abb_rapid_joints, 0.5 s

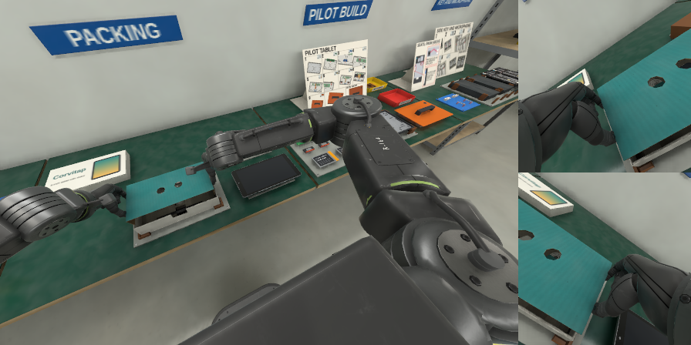R joints 86 36 -97 117 46 -71 93, 504 -36 88, 0 18 -98, 100 2 0, 30, tips 11 11 104, 11 69 105, 6 37 61, -8 34 54, -18 33 49. L joints 71 65 -80 124 49 -62 72, 499 204 87, 1 -19 -98, -100 -4 -1, 30, tips 10 -10 104, 11 -68 105, 6 -36 62, -8 -34 55, -18 -33 49. Torso joints 679. Base. Camera 123 -32 524, 57 -27 -77, -43 -91 0
T_ROB_R: MoveAbsJ [86.3,35.6,-96.9,116.9,45.6,-70.5,93.1], vmax, fine, tool0;
T_ROB_R: g_MoveTo 29.7;
T_ROB_R: Set_thumb [10.9,10.7,104.4];
T_ROB_R: Set_index [11.4,69.2,104.6];
T_ROB_R: Set_middle [5.7,36.8,60.9];
T_ROB_R: Set_ring [-8.1,34.3,54.4];
T_ROB_R: Set_little [-18.0,32.5,49.1];
T_ROB_L: MoveAbsJ [70.9,65.4,-80.0,123.7,48.9,-62.5,71.6], vmax, fine, tool0;
T_ROB_L: g_MoveTo 29.9;
T_ROB_L: Set_thumb [9.8,-9.8,104.1];
T_ROB_L: Set_index [11.4,-68.3,105.2];
T_ROB_L: Set_middle [5.6,-36.2,61.6];
T_ROB_L: Set_ring [-8.3,-34.3,54.5];
T_ROB_L: Set_little [-18.2,-32.5,49.0];
Set_torso [679.0];
Set_base [0.0,0.0,0.0];

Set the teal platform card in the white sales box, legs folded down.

T_ROB_R: MoveAbsJ [83.7,35.3,-98.0,116.0,42.4,-69.1,93.7], vmax, fine, tool0;
T_ROB_R: g_MoveTo 31.2;
T_ROB_R: Set_thumb [12.2,9.8,104.6];
T_ROB_R: Set_index [12.5,68.6,105.2];
T_ROB_R: Set_middle [5.7,36.7,60.5];
T_ROB_R: Set_ring [-8.1,34.4,53.7];
T_ROB_R: Set_little [-17.9,32.5,49.2];
T_ROB_L: MoveAbsJ [68.2,64.6,-81.0,122.7,45.3,-60.5,72.9], vmax, fine, tool0;
T_ROB_L: g_MoveTo 31.3;
T_ROB_L: Set_thumb [12.7,-8.7,104.3];
T_ROB_L: Set_index [12.5,-69.1,105.4];
T_ROB_L: Set_middle [5.7,-36.2,61.7];
T_ROB_L: Set_ring [-8.3,-34.4,54.2];
T_ROB_L: Set_little [-18.0,-32.5,49.1];
Set_base [0.1,0.0,0.0];
